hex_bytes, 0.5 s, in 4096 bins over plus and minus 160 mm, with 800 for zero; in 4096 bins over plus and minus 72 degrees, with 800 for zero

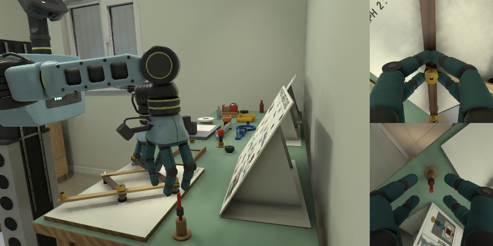R -42 212 485, 0 100 0, -54 0 84, 35, tips 19 -26 131, 19 26 131, -19 26 131, -19 -27 131. L -111 283 770, 0 100 0, -87 0 -50, 0, tips 19 4 130, 19 -6 131, -19 -16 130, -19 17 130. Base. Camera 326, -1 20 98, 100 5 0

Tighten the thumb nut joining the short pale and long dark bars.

800800800800800800AF58008008008008008008008008008008008007EA8587FE7F5809A4FFF3800800800800800800800800800800800800800800800
